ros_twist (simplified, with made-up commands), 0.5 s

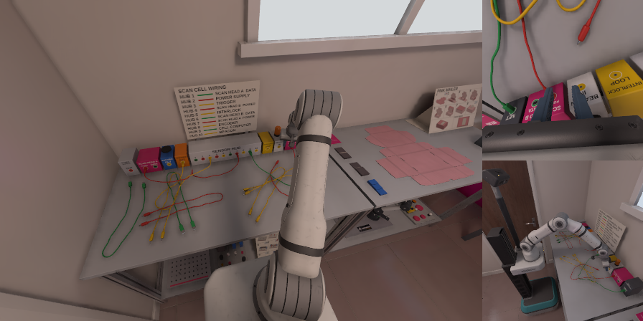R 693 -299 103, 33 -12 -94, 36 93 0, 28. Base. Camera 3 132 727, 70 -16 -70, -22 -97 0

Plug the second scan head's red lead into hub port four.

twist: {linear: {x: -0.062, y: 0.102, z: -0.040}, angular: {x: 0.01, y: 0.01, z: -0.77}}
gripper: {position: 0.028}
cmd_vel: {linear: {x: 0.000, y: 0.000}, angular: {z: 0.000}}
